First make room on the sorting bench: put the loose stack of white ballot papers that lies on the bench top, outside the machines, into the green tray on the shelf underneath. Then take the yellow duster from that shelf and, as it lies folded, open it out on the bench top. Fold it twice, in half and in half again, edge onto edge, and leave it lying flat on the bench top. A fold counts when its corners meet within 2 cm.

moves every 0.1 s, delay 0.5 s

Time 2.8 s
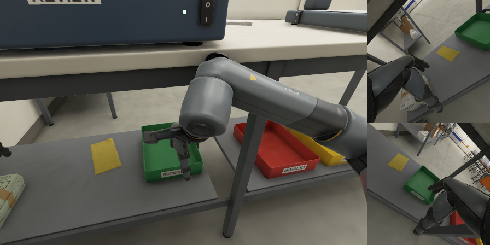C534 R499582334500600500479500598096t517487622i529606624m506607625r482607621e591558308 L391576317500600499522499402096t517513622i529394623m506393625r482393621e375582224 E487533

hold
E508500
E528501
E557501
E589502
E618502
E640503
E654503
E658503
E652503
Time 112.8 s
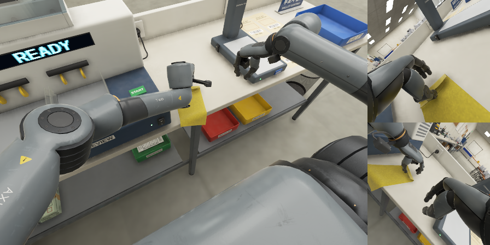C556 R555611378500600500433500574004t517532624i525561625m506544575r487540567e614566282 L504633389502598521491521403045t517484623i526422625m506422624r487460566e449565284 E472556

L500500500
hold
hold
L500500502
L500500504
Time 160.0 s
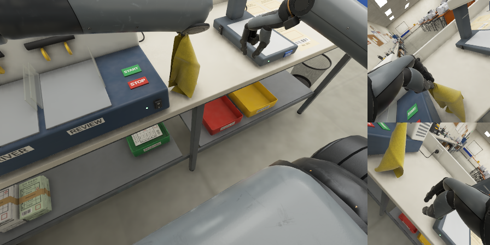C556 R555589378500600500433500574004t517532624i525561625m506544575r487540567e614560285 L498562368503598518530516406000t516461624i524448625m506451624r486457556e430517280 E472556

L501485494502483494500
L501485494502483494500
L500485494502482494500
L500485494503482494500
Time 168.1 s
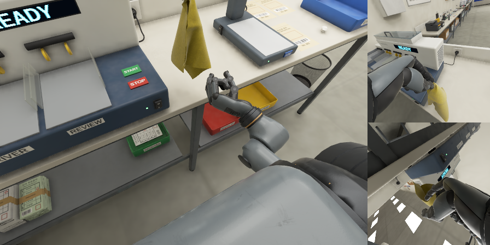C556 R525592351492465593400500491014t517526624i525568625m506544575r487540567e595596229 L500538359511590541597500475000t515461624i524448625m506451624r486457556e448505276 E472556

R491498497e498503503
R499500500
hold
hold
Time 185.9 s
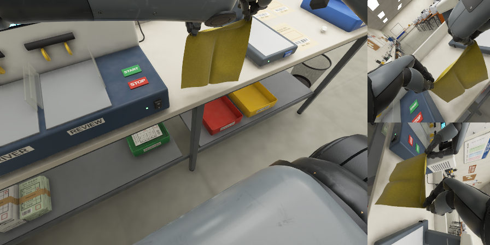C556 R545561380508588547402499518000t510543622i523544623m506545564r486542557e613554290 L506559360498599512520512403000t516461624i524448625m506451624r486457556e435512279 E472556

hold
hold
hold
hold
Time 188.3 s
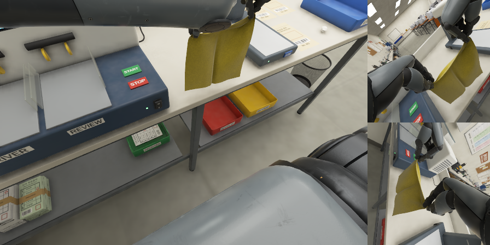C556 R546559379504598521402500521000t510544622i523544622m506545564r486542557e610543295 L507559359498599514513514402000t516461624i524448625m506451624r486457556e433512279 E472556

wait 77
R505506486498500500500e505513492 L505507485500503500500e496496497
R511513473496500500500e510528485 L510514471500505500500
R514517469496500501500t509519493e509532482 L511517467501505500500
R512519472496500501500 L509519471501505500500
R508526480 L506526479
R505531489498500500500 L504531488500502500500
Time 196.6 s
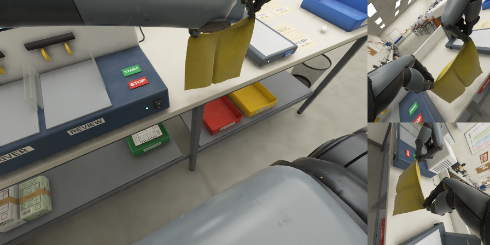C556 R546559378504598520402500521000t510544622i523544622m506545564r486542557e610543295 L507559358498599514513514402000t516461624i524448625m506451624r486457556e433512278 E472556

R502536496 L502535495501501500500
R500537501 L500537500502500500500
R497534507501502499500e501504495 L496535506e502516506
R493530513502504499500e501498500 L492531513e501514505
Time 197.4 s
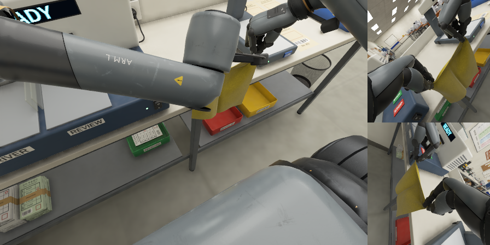C556 R551583365503599514402500522000t510544622i523544622m506545564r486542557e614564282 L512583344499599517505517402000t516461624i524448625m506451624r486457556e429518280 E472556

R484518529505506499500 L484518530e500513503
R484516528505505499500 L484516530501500500500e502512503
R485513528504504500500 L484513529e502512503
R485510529 L484511529e503512503
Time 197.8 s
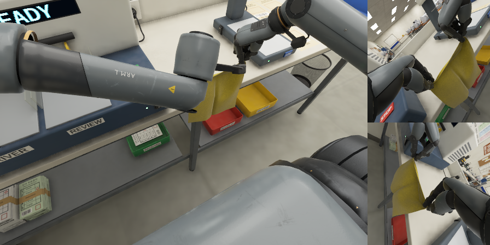C556 R547594374506598518404501530000t510544622i523544622m506545564r486542557e614561285 L507594353499599517505517402000t516461624i524448625m506451624r486457556e429524282 E472556

R485508530 L484509529e504512503
R485508529 L484508528e505512503
R485508529 L484508528e506513503
R485507528 L485507528e507512502
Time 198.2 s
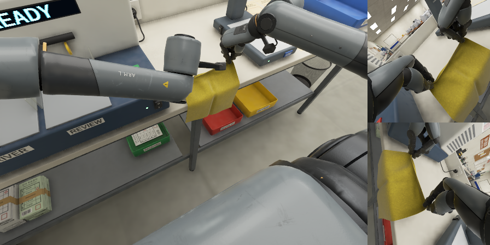C556 R540602386510597523407501537000t510544622i523544622m506545564r486542557e610555294 L501602366499599517505517402000t516461624i524448625m506451624r486457556e429530284 E472556

R486506525 L486506526e509512503
R488505521 L488506522e509510502
R490504517 L490504518
R492504515 L490503517
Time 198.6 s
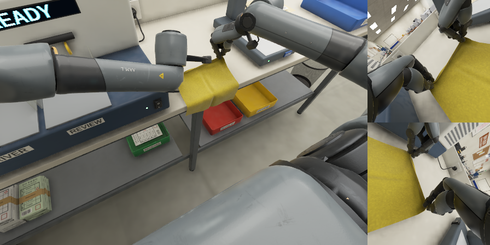C556 R534606399510597523408500538000t510544622i523544622m506545564r486542557e603559305 L494606378499599517505517402000t516461624i524448625m506451624r486457556e431535285 E472556

R492504515 L491503516
R492504514 L492503514
R495502508 L496502508
hold
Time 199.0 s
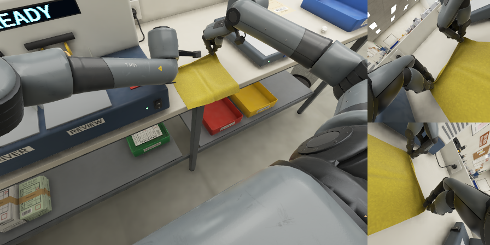C556 R528609409509597523408500538000t510544622i523544622m506545564r486542557e594566314 L489609388499599517505517402000t516461624i524448625m506451624r486457556e435541286 E472556

L500499500
hold
hold
R500500501500499499500
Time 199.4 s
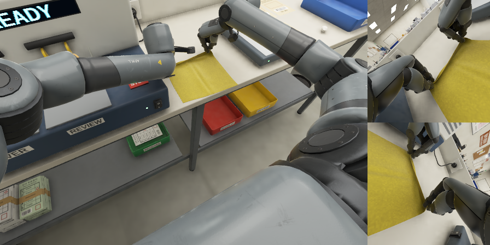C556 R525611415509597524408500538000t510544622i523544622m506545564r486542557e587569319 L485611394499599517505517402000t516461624i524448625m506451624r486457556e439545287 E472556

hold
R500500500500500500500
hold
hold
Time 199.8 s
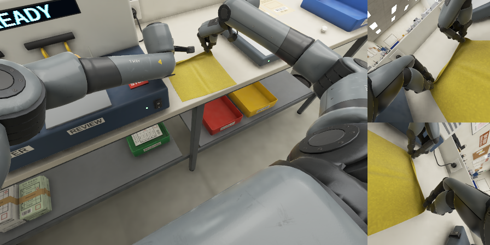C556 R525611415509597524408499539000t510544622i523544622m506545564r486542557e587569319 L485611395499599517505517402000t516461624i524448625m506451624r486457556e440545287 E472556

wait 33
R498501502 L498502502
R497503505 L497503504
R496504507 L496504505
R497503507 L496504506
R498502503
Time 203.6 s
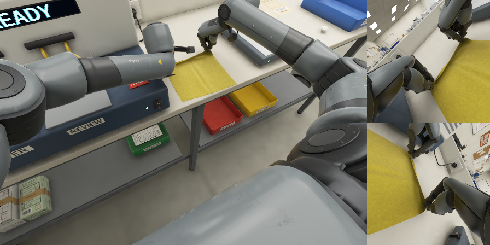C556 R525611415510597524408500538000t510544622i523544622m506545564r486542557e586569319 L485611395499598517505517402000t516461624i524448625m506451624r486457556e440545287 E472556

hold
R500500500
hold
R500500500
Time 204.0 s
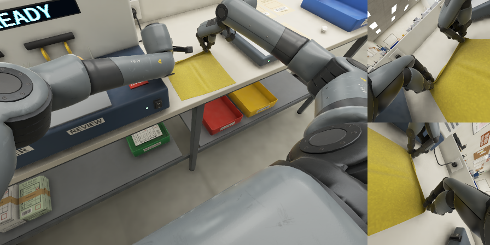C556 R524612418510597524407500538000t510544622i523544622m506545564r486542557e584570321 L484612396499599517505517402000t516461624i524448625m506451624r486457556e441547287 E472556

hold
hold
hold
hold
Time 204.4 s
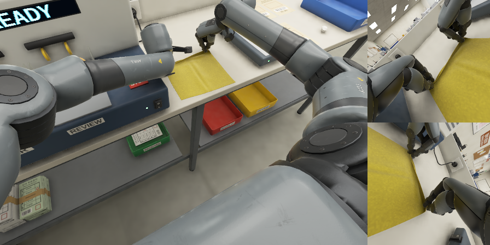C556 R524612418510597524408500538000t510544622i523544622m506545564r486542557e583570321 L484612397499599517505517402000t516461624i524448625m506451624r486457556e442548287 E472556

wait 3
R500500502t509517494i499487493 L499500501t503480492i499512495m500507496r500500501
R501500503t507505498i500499499m500498503r500499504 L499500503t502492496i500503498m500498498r500501504
R501500503t507490501i501517503m500499508r500497507 L499500504t501506499i501489501m500487500r500500507
R501500503t506484501i502521502m500499509r500499506 L499500503t501512500i501491499m500484501r500502508
R500499503t508481502i502523502m500500507r500500506 L499500503t501515500i501486499m500486501r500502507
R500498503i501514501m500500504r500500504 L499499503t500509500i501492499e502507499
R500494503t501496500i500504500 L499494502t500503500i500496500m500498500
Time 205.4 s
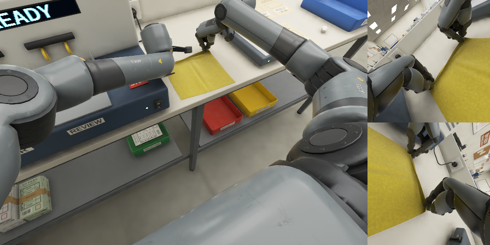C556 R524612419510597524408500538000t510544622i523544622m506545564r486542557e583570321 L484612397499598517505517402000t516460624i524448625m506451624r486457556e442548287 E472556

R500489503i500499500 L500488501
R501483502t499501500 L500482501
R501480500i500498500 L500480500
R500477500t500501500 L499478499
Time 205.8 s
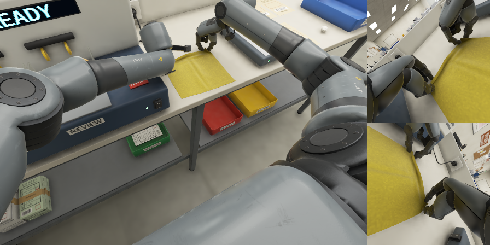C556 R524612420510597524408500538006t516531623i525563624m506543573r487541564e582570322 L483613399499599517505517402016t517470623i525438625m506436625r487459565e444549287 E472556

R499478500 L500479499
R499486500 L500486500
R500495500
hold
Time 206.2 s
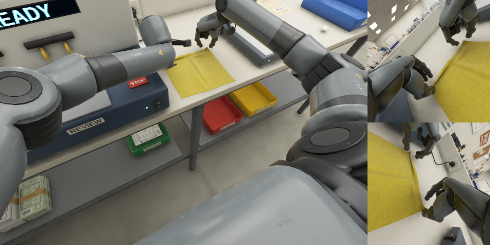C556 R524608421510597524408500538012t517527623i525566625m506543575r487540566e581569323 L483608400499599517505517402023t517473623i525434625m506434624r487460567e444548287 E472556

hold
R500501500500508501500 L499501500500500499500
R500502500499515503500 L499501500499499499500
R500502500499517503500 L499501500499498498500
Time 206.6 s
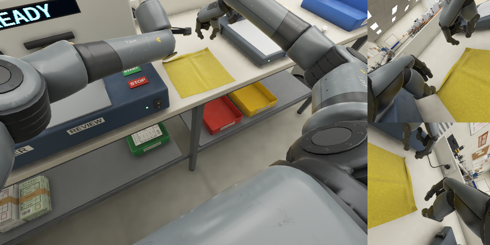C556 R524600421510597524408500538011t517527623i525565625m506543575r487540566e581566324 L483600400499599517505517402022t517473623i525434625m506434624r487460567e442544287 E472556

R501502501499518503500 L500502500499499498500
R501501501499518503500e505499496 L498502500499499499500
R501501501499518504500 L498502500498499499500
R501502500499518503500 L499502500498499498500
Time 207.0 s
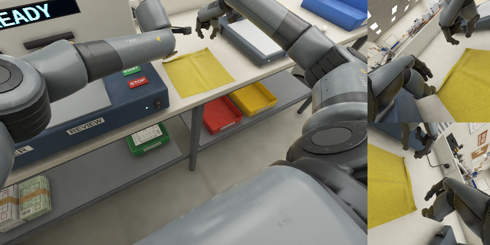C556 R524600421510597523409499542010t517527623i525565625m506543575r487540566e582566323 L483600400500599517505517402022t517473623i525434625m506434624r487460567e442544287 E472556

R500503500499518503500 L500502500499498498500
R501501501499518503500 L499501500499498499500
R501502501499518503500 L499501500499499499500
R501502500499517503500 L499501500499499498500
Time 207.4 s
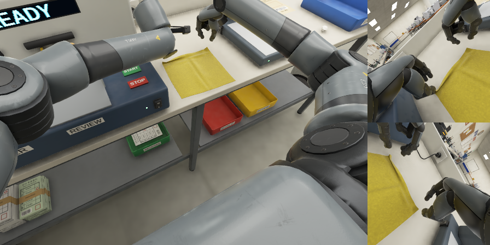C556 R525601422511598519424496565010t517527623i525565625m506543575r487540566e584567322 L483601400502599515507515401022t517473623i525434625m506434624r487460567e442545287 E472556

R501502500499517503500 L499502500498499498500
R501502501499518503500 L499502500498499498500
R501502501499518503500 L499502500499498498500
R501502500499518503500 L498501501499498499500
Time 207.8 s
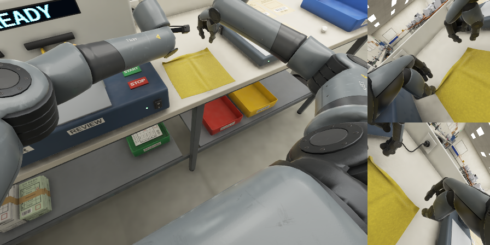C556 R525602422510598514445494583010t517527623i525565625m506543575r487540566e584568321 L482602400504599513510513401022t517473623i525434625m506434624r487460567e444546287 E472556

R500501500499518503500 L499501500499499499500
R501501501499518503500 L500501500499499498500
R501502501499517503500 L499502500498499498500
R501502501499517503500 L499502500498499499500
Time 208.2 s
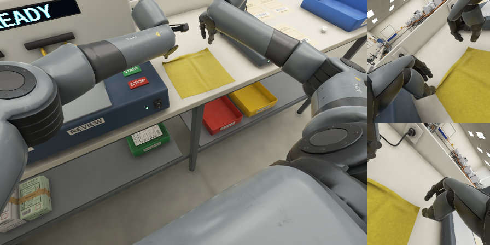C556 R526603422509599510469493595010t517527623i525565625m506543575r487540566e582571322 L482603399506599510511510401022t517473623i525434625m506434624r487460567e445547287 E472556

R501502500498518503500 L499502500499498499500
R501502500499517503500 L499503500499498498500
R501504500499515502500 L499505500
R500508500499509501500 L499507500
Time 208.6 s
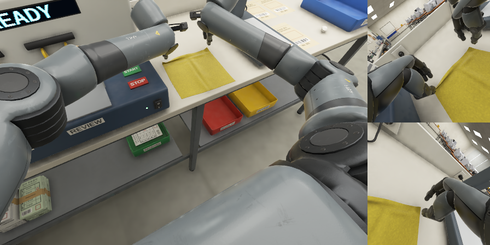C556 R526604422506600506496494600010t517527623i525565625m506543575r487540566e578573323 L482603400509599509514508401022t517473623i525434625m506434624r487460567e446548287 E472556

R500510500 L500509500
R500512500 L501511500
R500513500e502502498 L500512500
R500513500 L500513500
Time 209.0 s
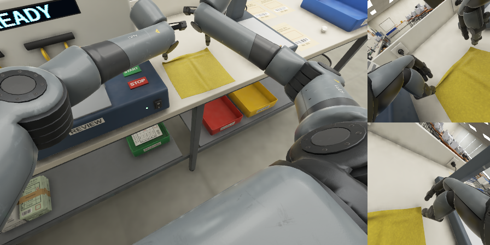C556 R527605422502600503522496597010t517527623i525565625m506543575r487540566e574575324 L481605400511599507516505401022t517473623i525434625m506434624r487460567e448549287 E472556

R500511500 L500512500
R500508499 L500507500
hold
L500500499
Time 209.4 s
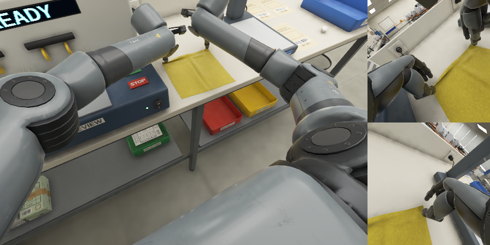C556 R527609422501600502530497595010t517527623i525565625m506543575r487540566e572577324 L481609400511599507516505401022t517473623i525434625m506434624r487460567e449551287 E472556

hold
hold
Rt500502500i500498500 L500501500t500498500i500503500m500503500
Rt500504500i500496500 Lt500496500i500505500m500505500
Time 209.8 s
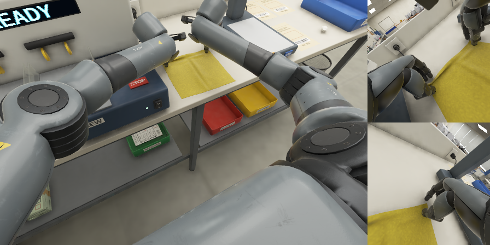C556 R527614422501600502530497595010t517527623i525565625m506543575r487540566e572578324 L481613400511599507516505401022t517473623i525434625m506434624r487460567e451554286 E472556

Rt500504500 Lt500496500m500505500
Rt500504500i500496500 Lt500496500i500505500m500505500
Rt500504500i500496500 Lt500496500i500505500m500505500
Rt500504500i500496500 Li500505500m500505500
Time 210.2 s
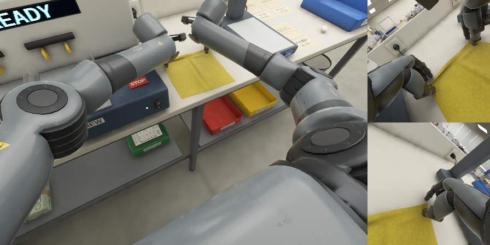C556 R527613422501600502530497595010t517527623i525565625m506543575r487540566e572578324 L481613400511599507516505401022t517473623i525434625m506434624r487460567e451554286 E472556

Rt500504500i500496500 Lt500496500i499505500m500505500
Rt500504500i500496500 Lt500496500i499505500m500505500
Rt500504500i500495500 Lt500496500i499506500m500505500
Rt500504500i500495500 Lt500496500i499506499m500505500
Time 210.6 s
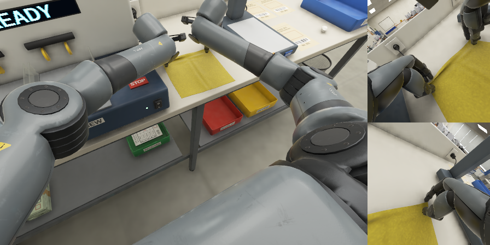C556 R527613422501600502530497595004t517532623i525561625m506543575r487540566e572578324 L481613400511599507516505401013t517469623i525439625m506439625r487460567e451555286 E472556

Rt500504500i500495500 Lt500496500i499506499m500505500
Rt500505500i500495499 Lt499495500m500505500
Rt500506500i500494498
Rt500507499 Lt500493499
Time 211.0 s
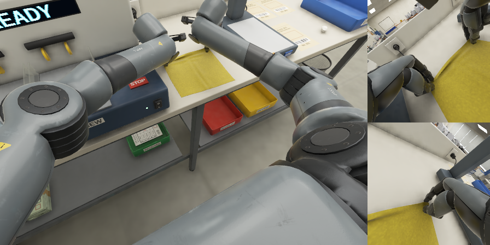C556 R527613422501600503530497595000t517536624i524556625m506543575r487540566e572578324 L481613400511599507516505401003t517464623i524445625m506445625r487460567e451555286 E472556

Rt500505498 Lt500492499
Rt501510496i499490496m500500498r500500499 L500502500t501492498m500505498r500500499
Rt502515494i499485494m500500497r500500497 Lt501487495i499507497m500507496r500500497
Rt502516494i499484493m500500497 Lt502483494i499509497m500509495
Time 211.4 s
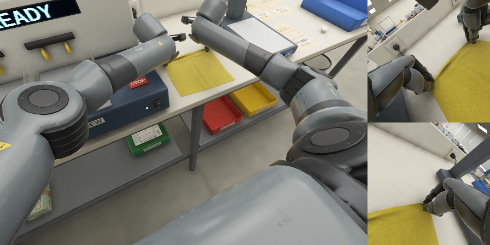C556 R527613422501600503530497595000t517539624i524552626m506543575r487540566e572578324 L481613400511599507516505401000t517462624i524450625m506450626r487460567e451554286 E472556

Rm500500497r500500497 Lr500500497
Ri499486494m500500497r500500497 Lm500507496r500500497
Rm500500497r500500497 Lr500500497
Rm500500497r500500497 L500501500i499510496r500500497
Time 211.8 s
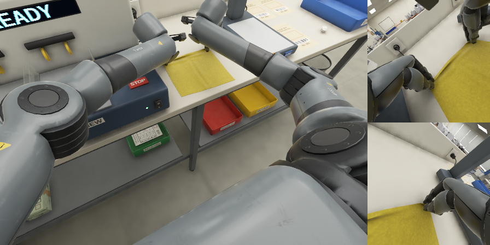C556 R527613422501600503530497595000t516540624i524552625m506543574r487540566e572578324 L481613400511599507516505401000t517460625i524449625m506451626r487460567e451554287 E472556

R500495499500497500500m500500497r500500497 L501496499r500500497
R500489498500494500500m500500497 L502491497500500502500
R501486497500493500500m500500497r500501498 L502487496501500503500t501488496i499509497m500503498r500499498
R501486496500493500500m500501498 L502485496502499503500t501493497i499507497m500501499r500499498e487483500
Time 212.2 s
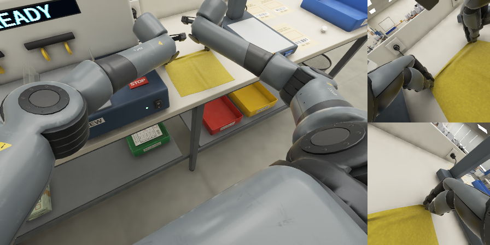C556 R527613422501600503530497595000t514543623i524550624m506544570r487540562e572578324 L481613400511599507516505401000t517457624i524448625m506453625r487460563e451555287 E472556

R501486497500492500500m500501498r500501499 L502486496502499502500t500494498r500499499
R500487497500492500500r500501499 L502487496501500502500r500499500
R500491498r500501499 L501492497t500491497
Rr500501499 L500496499t501489497i500506498r500499500
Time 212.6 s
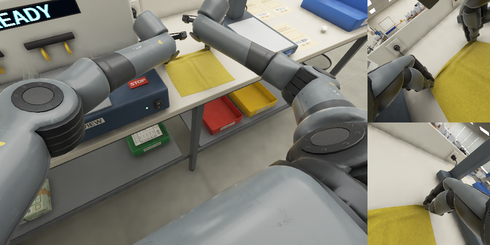C556 R527611422501600503525497597000t514543623i524549624m506544566r487540559e574577323 L482611399510599507516505401000t517457624i524448625m506456623r487460559e449553286 E472556

Lt501488496r500499499
Lt500498499i500499500m500493502r500500502
Lr500502505
Lr500502506
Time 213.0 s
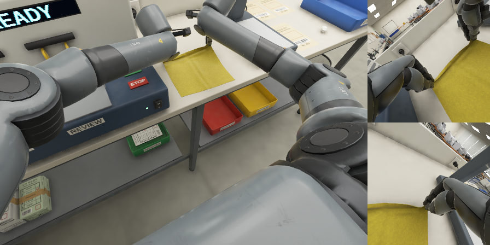C556 R527606421501600503514497599000t514543623i524549624m506545564r487542557e577575323 L482606398506599510517508402000t517459624i524450625m506456623r487459558e445547287 E472556

Lr500501505
Lr500500504
hold
hold
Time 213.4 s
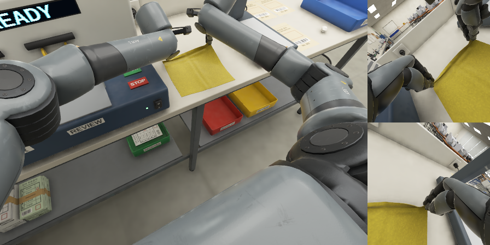C556 R527605420501600503513497599000t514543623i524549624m506545563r486543556e578575323 L483605397506599510517508402000t517458624i524449625m506455623r487458558e444546287 E472556

Li500498500
Li500498500
Li500498500
Li500498500
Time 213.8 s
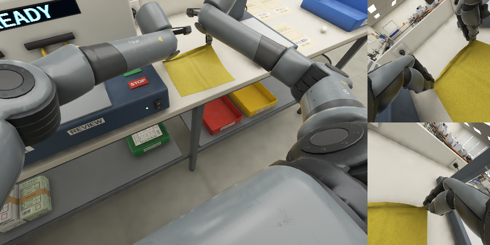C556 R527605420501600503513497599000t514543623i524549624m506545563r486543556e577575323 L483605397506599509517508402000t516461624i524450625m506449625r487460565e444546287 E472556

Li500498500
Lt500497499i500498500
Li500498500
Li500498500
Li500498500
Li500498500
Li500498500
Li500498500
Li500498500
Li500498500
Li500498500
Li500498500
Li500498500
Li500498500
Li500498500
Li500498500
Li500498500
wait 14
Li500497500
hold
L500499500t501498499i501494501
L500497500t500503500i501492501m500495500
L500495500t500511500i501485501m500487501r500500501
L500494500t500515500i502482500m500484500
L500494500i501487499
L500494500t501506499
L500493500
L500493500i500500499
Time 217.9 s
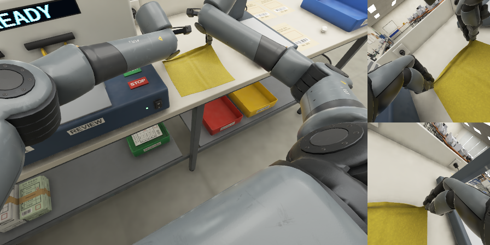C556 R527605420501600503513497599000t514543623i524549624m506545563r486543556e577575323 L483604398506599509517508402000t516461624i524448625m506448625r487459566e444546287 E472556

L500495499t500499500
L500497499
hold
hold
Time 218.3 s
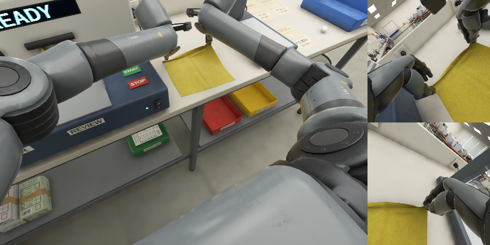C556 R527605420501600503513497599000t514543623i524549624m506545563r486543556e577575323 L483602398506599509517508402026t516475624i525432625m506433625r487459567e444545287 E472556

L499510501499499498500
L498521501497497495500
L498524501496496494500
L499521501497497495500
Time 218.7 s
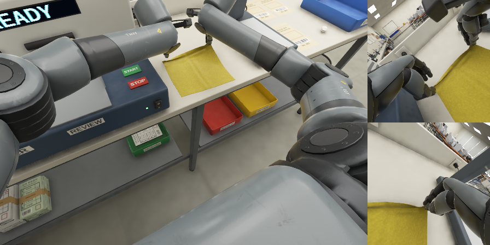C556 R527605420501600503513497599000t514543623i524549624m506545563r486543556e577575323 L483600397506599509517508402026t517475623i525432624m506432625r487459567e443544287 E472556

L500517501
L500513500
L499511500
L500509500
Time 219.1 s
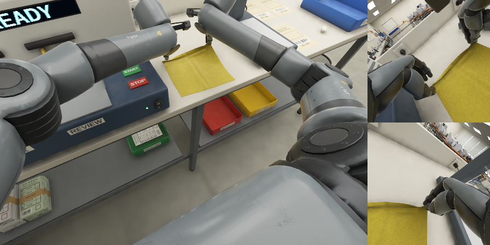C556 R527605420501600503513497599000t514543623i524549624m506545563r486543556e577575323 L482604398509599507519506402026t517474623i525432624m506432625r487459567e445547287 E472556

L500505500
hold
hold
hold
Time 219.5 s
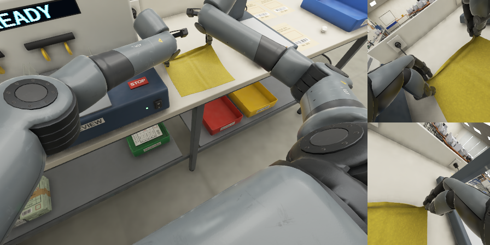C556 R527605420501600503513497599000t514543623i524549624m506545563r486543556e577575323 L482612398513599505522502402026t517474623i525432624m506432625r487459567e449553287 E472556

L501503499501500502500
L501504499502500503500
hold
Lt501501501
